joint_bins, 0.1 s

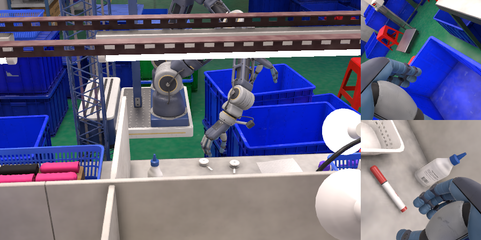R joints 4 48 -64 120 8 40 91, 357 -505 134, 0 0 -100, -92 -39 0, 36, tips 13 15 104, 18 63 105, 4 63 105, -10 64 102. L joints -36 14 1 118 -53 27 80, 616 -108 240, 0 0 -100, -100 0 0, 81, tips 13 10 103, 18 -89 104, 3 -89 105, -11 -90 102. Torso joints 454. Camera 159 -1863 980, 5 88 -46, 100 -6 -1

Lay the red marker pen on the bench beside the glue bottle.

126 128 127 128 128 129 129 113 128 128 128 128 128 128 128 128 128 128 128 128 128 128 128 128 128 128 128 255 128 128 128 128 128 128 128 128 128 128 128 128 128
